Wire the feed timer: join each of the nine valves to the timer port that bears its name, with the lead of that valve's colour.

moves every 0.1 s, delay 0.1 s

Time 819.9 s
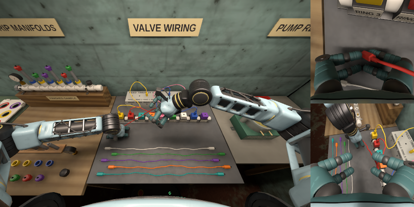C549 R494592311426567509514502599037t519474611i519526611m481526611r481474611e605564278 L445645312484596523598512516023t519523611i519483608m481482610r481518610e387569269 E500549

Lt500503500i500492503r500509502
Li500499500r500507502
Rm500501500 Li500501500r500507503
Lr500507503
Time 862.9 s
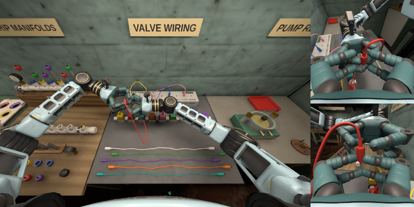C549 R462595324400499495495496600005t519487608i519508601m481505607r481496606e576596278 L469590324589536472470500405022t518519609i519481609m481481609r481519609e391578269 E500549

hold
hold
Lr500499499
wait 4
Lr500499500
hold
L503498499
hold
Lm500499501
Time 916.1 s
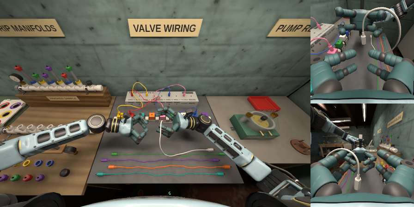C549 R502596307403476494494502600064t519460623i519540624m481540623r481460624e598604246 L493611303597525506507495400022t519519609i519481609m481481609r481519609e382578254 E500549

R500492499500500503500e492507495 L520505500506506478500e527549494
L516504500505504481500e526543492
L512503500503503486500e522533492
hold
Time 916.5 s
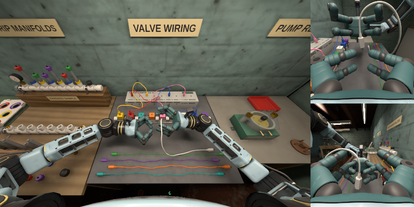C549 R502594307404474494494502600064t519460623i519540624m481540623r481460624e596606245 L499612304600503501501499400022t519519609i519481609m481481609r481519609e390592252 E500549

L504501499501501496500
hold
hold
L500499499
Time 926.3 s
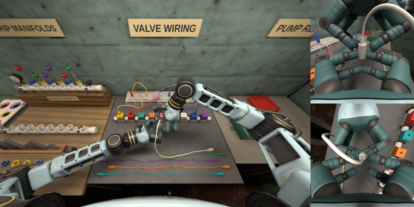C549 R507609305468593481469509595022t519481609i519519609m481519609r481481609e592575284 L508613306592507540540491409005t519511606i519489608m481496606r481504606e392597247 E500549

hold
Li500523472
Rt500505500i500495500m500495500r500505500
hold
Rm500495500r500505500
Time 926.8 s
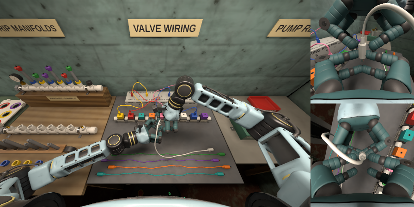C549 R507609305468593481468509594015t519485609i519516609m481516609r481484609e592575284 L508613306592507540540491409005t519511606i519489608m481496606r481504606e392597247 E500549

Rt500505500i500495500m500495500r500505500
Rt500505500i500496500m500495500r500505500
Rt500503500i500500501m500495500r500505500
Rt500499500i500501500m500495500r500505500
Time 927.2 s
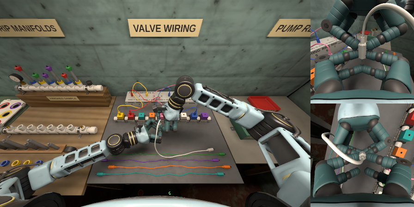C549 R507609305468593481468509594009t519488609i519514609m481511609r481489609e592575284 L508613306592507540540491409005t519511606i519489608m481496606r481504606e392597247 E500549

Rm500495500r500505500
Rm500495500r500505500
Rt500504498i500495497m500496497r500504497
Rt500511492i500484488m500487487r500513487
Rt500516485i500477477m500480476r500520476
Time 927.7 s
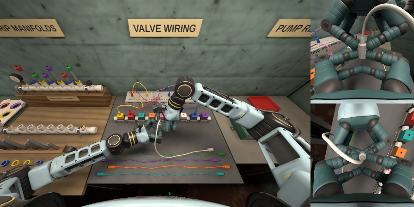C549 R507609305468593481468509594009t519488609i519514609m481506609r481494609e592575284 L508613306592507540540491409005t519511606i519489608m481496606r481504606e392597247 E500549

Rt500517484i500476475m500479475r500521475
hold
Rt500516486m500480478r500520478
Lt500485490i500523471
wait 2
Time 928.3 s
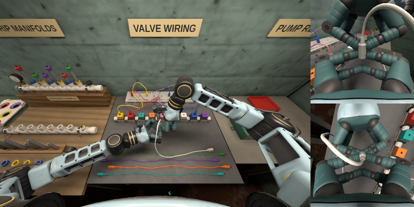C549 R507609305468593481468509594006t519490607i519512607m481504606r481495606e592575284 L508613306592507540540491409005t519511607i519489608m481496606r481504606e392597247 E500549

hold
hold
R501498499
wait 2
Lt500492495i500515487m500512490r500488490
Lt500500499i500499500m500501500r500500501
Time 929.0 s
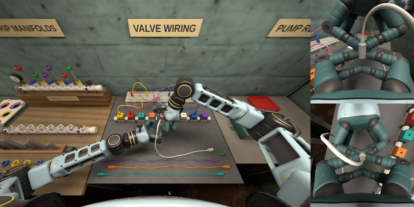C549 R507609305468593481468509594006t519490607i519512607m481504606r481495606e592575284 L508612306592507539540491409006t519511607i519489608m481495606r481505606e392597247 E500549

Lt500502500i500498500m500498500r500502500
Lt500504500i500496499m500496499r500504499
Lt500510501i500490500m500487500r500513500
Lt500523508i500477507m500477507r500523507
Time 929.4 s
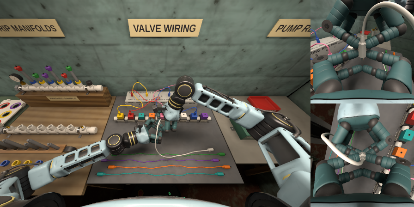C549 R507609305468593481468509594006t519490607i519512607m481504606r481495606e592575284 L508613306592507540540491409016t519516608i519484608m481490607r481510607e392597247 E500549

Lt500527517i500477514m500471517r500529517
Lt500517513i500481514m500477515r500523515
Li500490509m500485510r500515510
Lt500500502
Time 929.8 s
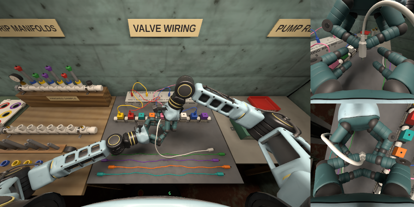C549 R507609305468593481468509594006t519490607i519512607m481504606r481495606e592575284 L508613306592507540540491409062t519540623i519461622m481463623r481537622e392597247 E500549

Lt500500501
Lm500499500
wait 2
L500499498
L498499498
L495499497
L492499495
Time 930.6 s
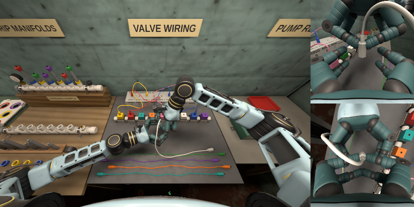C549 R507609305468593481468509594006t519490607i519512607m481504606r481495606e592575284 L508612306592507540540491409064t519540624i519460624m481460623r481540624e392597246 E500549

L491498492
L491497490
L492496487
L493496485
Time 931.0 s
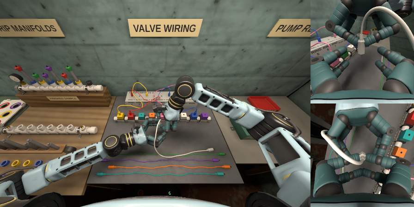C549 R507609305468593481468509594006t519490607i519512607m481504606r481495606e592575284 L505612304592507540540491409064t519540624i519460624m481460623r481540624e390596242 E500549

L494495482
L493495482
L490494481
L484492481
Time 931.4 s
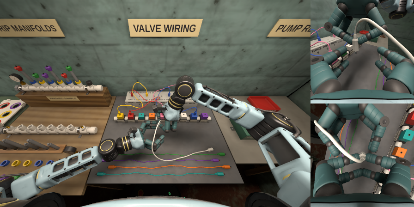C549 R507609305468593481468509594006t519490607i519512607m481504606r481495606e592575284 L503611298591507540540491409064t519540624i519460624m481460623r481540624e387594237 E500549

L478491482
L474489482
L474489484
L478491486
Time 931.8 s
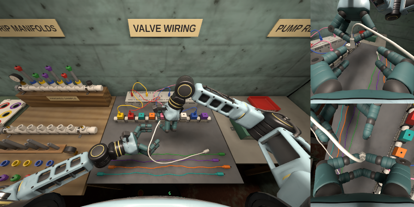C549 R507609306468593481468509594006t519490607i519512607m481504606r481495606e592575284 L495608293592507540540491409064t519540624i519460624m481460623r481540624e383589227 E500549

L485494490
L492496494
hold
hold
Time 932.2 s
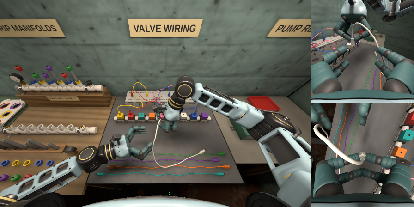C549 R507609306468593481468509594006t519490607i519512607m481504606r481495606e592575285 L491606290592507539540491409064t519540624i519460624m481460623r481540624e381586222 E500549

hold
hold
hold
hold
R503498502500503500500 L499500503499501503500t500495495i500508492m500508492r500492492
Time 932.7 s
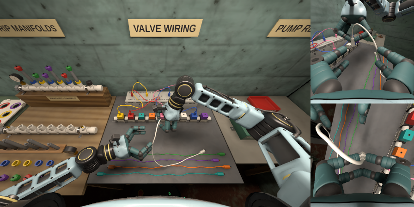C549 R507609306468593481468509594006t519490607i519512607m481504606r481495606e592575284 L490606290592507540540491409064t519540624i519460624m481460623r481540624e382586222 E500549

R506496504500506500500 L496500508499501506500t500490491i500509493m500509493r500491493
R511494508501511499500e510493497 L493499515498502510500t500491498i500514497m500514497r500486497
R514492511501514499500 L491498520497503513500t500498496i500504495m500504495r500496495
R516492513501515499500 L489497521496504515500t500496494i500503494m500503494r500497494
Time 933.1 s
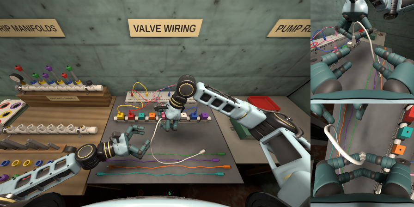C549 R509607308467593484475508597006t519490607i519512607m481504606r481495606e595574284 L489606293592514538539492408044t519531618i519470618m481471618r481530618e377579232 E500549

R515491512501515499500 L487495520496503515500t500498494
R515492511500514499500 L486493518497502514500t500496496i500502496m500502496r500498496
R514491510501514499500 L486492517497502514500t500493497i500512495m500512495r500489495
R517490513501517499500 L485491519496502516500t500499499i500501499m500501499r500499499
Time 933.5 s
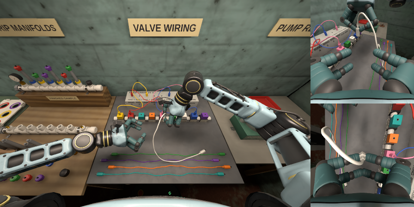C549 R514605312466594490492508599006t519490607i519512607m481504606r481495606e598572282 L486604299590530533536495407039t519528612i519472612m481473612r481528612e374564243 E500549

R520489516501520498500 L484490523496503520500t500494497i500509496m500509496r500491496
R523488519501523498500 L482491527495503523500t500502500i500496501m500495501r500504501
R524487520501524498500 L482491530495504524500t500502500m500496501
R524486520501524498500 L482491531494504524500
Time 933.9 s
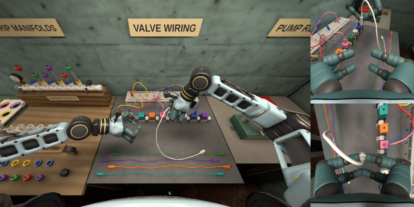C549 R520601317467594498514507599006t519490607i519512607m481504606r481495606e602569279 L481602306582549528533497406030t519524610i519478610m481477610r481523610e375561248 E500549

R524486520501524498500 L482490531494504524500
R524487520501525498500 L483491529494504523500e513495535
R524490518501525498500 L484491527495504522500i500499500e515495535
R523496515501525498500 L487493522496503518500
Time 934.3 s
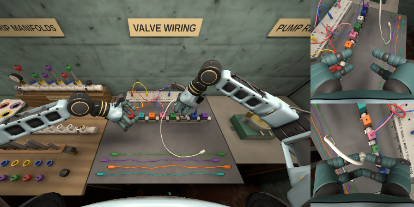C549 R528597324469595508540506591006t519490607i519512607m481504606r481495606e605567277 L474600316568571520529499404036t519527611i519474611m481474611r481526611e378560258 E500549

R522504511502524498500 L491494516497503514500
R521513506502524498500 L495496509
R521520503502524498500
R520525500501525498500 L499499501500500502500
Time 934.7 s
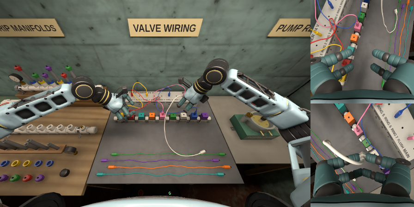C549 R535599328475595517564503577006t519490607i519512607m481504606r481495606e608567274 L471599321558580515526499403037t519527611i519473611m481473611r481527611e381559263 E500549

R519527499501525498500
R519529499501524498500t500516487i500477475
R519529499501524498500
R517530500501521498500
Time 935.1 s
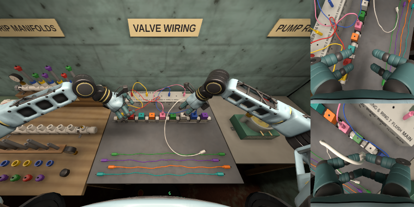C549 R542608329482596524582501557006t519490607i519512607m481504606r481495606e611569269 L471599322557581515526500403037t519527611i519473611m481473611r481527611e381559264 E500549

R513531500501518498500e504504493
R509531502501512498500e500506497
R504530503501507499500
R501525503
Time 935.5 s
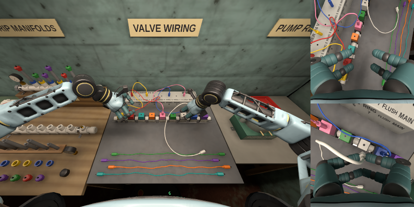C549 R546618330489596527592499540006t519490607i519512607m481504606r481495606e612571268 L471599322557581515526500403037t519527611i519473611m481473611r481527611e381559264 E500549

R500520502
R500512501500501500500
hold
hold
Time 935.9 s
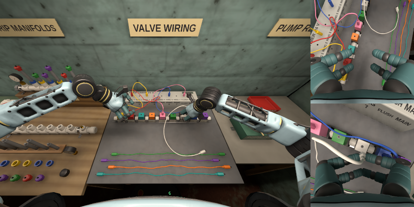C549 R546624331490596527592499538006t519490607i519512607m481504606r481495606e611573267 L471599322557581515526500403037t519527611i519473611m481473611r481527611e381559264 E500549

hold
hold
R499500502
R498501504500501500500
R496503508500502500500
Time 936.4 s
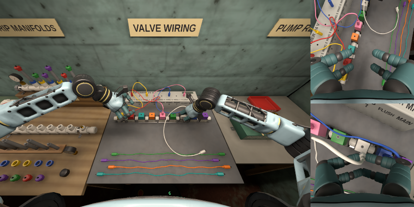C549 R546625331490596527592499538006t519490607i519512607m481504606r481495606e611573268 L471599322557581515526500403037t519527611i519473611m481473611r481527611e381559264 E500549

R496505509
R496507508t500516485
R497508505501501501500
R498509503
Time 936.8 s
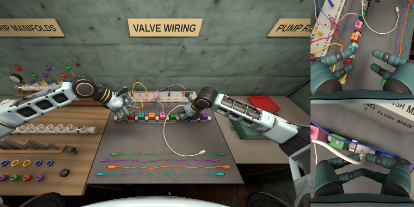C549 R545627334490596527593499537006t519490607i519512607m481504606r481495606e609575270 L471599322557581515526500404037t519527611i519473611m481473611r481527611e381559264 E500549

R500510501
R500510500
R500508499
R500507499
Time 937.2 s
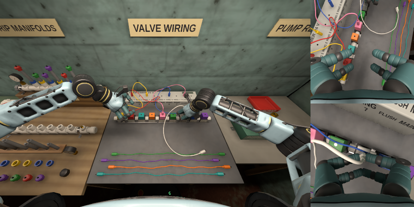C549 R544629335490595528593499536005t519490607i519512607m481504606r481495606e608576270 L471599322557581515526500403037t519527611i519473611m481473611r481527611e381559264 E500549

hold
hold
hold
R501507499
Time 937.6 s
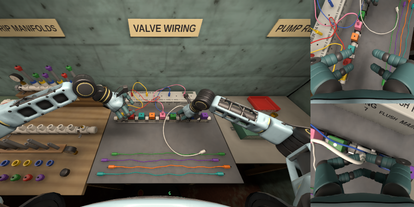C549 R544630335490595529593499536005t519490606i519512607m481504606r481495606e608576270 L471599322557581515526500403037t519527611i519473611m481473611r481527611e381559265 E500549

R501510498
R501514498
R500515498
R500514499
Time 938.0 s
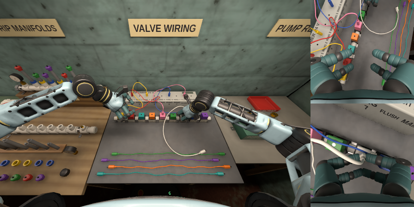C549 R544631335490595529593499536005t519491606i519512606m481504606r481495606e608576270 L471599322557581515526500403037t519527611i519473611m481473611r481527611e382559265 E500549

R501514499
Rt500515488i500477478
R501512499
R501508498
R501504498
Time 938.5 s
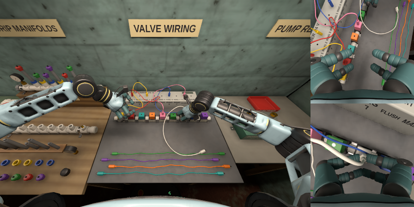C549 R544631336490595530593499536005t519491605i519512605m481504606r481495606e608577270 L471599322557581515526500403037t519527611i519473611m481473611r481527611e382559265 E500549

R501500499
R501497499498501500500
hold
R501498499
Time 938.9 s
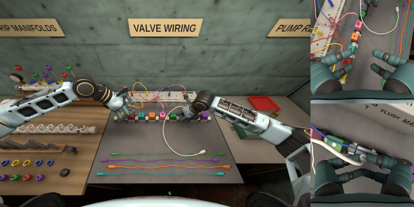C549 R544631335490595528593499536006t519491606i519512606m481504606r481495606e608576270 L471599322557581515526500403037t519527611i519473611m481473611r481527611e381559264 E500549

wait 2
Rt500515487
Rt500510492i500482485m500486486r500514486
Rt500500499i500495496m500501498r500499498
Rt500492503i500505502m500513503r500487503
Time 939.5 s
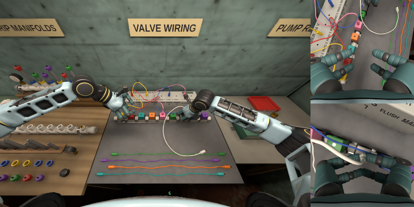C549 R544630335490596528593499536007t519489607i519512607m481505606r481495606e608576270 L471599322557581515526500403037t519527611i519473611m481473611r481527611e381559264 E500549

Rt500491503i500507502m500514503r500486503
Rt500491502i500508502
Rt500495501i500507502
Rt500499500
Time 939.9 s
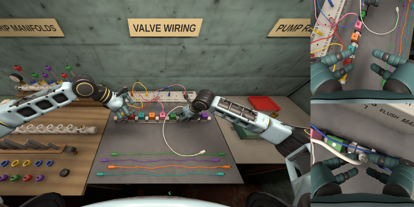C549 R544630335490596528593499536023t519480609i519519609m481518609r481482609e608576270 L471599322557581515526500403037t519527611i519473611m481473611r481527611e381559264 E500549

Ri500504501
hold
Rt500501500i500501500
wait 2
R501498499i500499500
R501496498
R501491497i500498500
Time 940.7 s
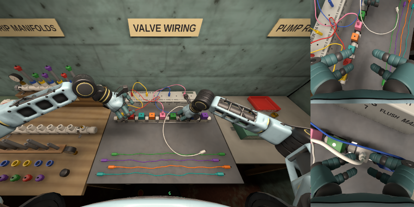C549 R544630335490596528593499536024t519481609i519521610m481519609r481481609e608576270 L471599322557581515526500403037t519527611i519473611m481473611r481527611e381559264 E500549

R502485494
R504477489
R506469484
R507461480e512482493
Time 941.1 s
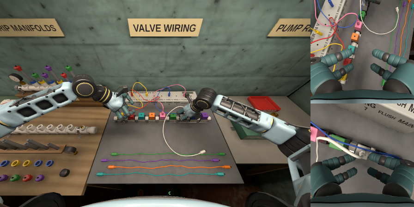C549 R545625332490596528593499535023t519481609i519520610m481519609r481481609e610574268 L471599322557581515526500403037t519527611i519473611m481473611r481527611e381559264 E500549

R508454478e513479492
R507448478e513476493
R507444479e510478495
R507445481500498500500
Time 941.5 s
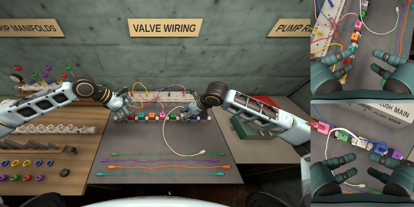C549 R547611326490595528594499535023t519481609i519520610m481519609r481481609e615567265 L471599322557581515526500403037t519527611i519473611m481473611r481527611e381559264 E500549

R506449484500496501500
R506461489501491501500
R505475494502487502500
R504489499504483504500
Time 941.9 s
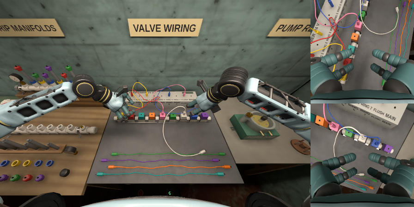C549 R549595322488595528591500541023t519481609i519520610m481519609r481481609e617562263 L471599322557581515526500403037t519527611i519473611m481473611r481527611e381559264 E500549

R503498503505480505500
R503504505506478505500
R503506506506477505500
R503507506506476505500
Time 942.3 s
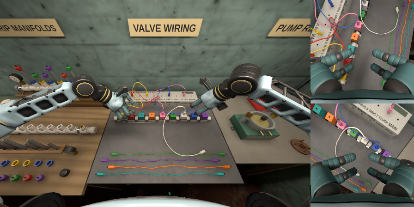C549 R550595323476593529580501560023t519481609i519520610m481519609r481481609e620561258 L471599322557581515526500403037t519527611i519473611m481473611r481527611e381559264 E500549

R504507506507477506500
R503507506507478506500
R503506505506479505500
R502505504505483504500
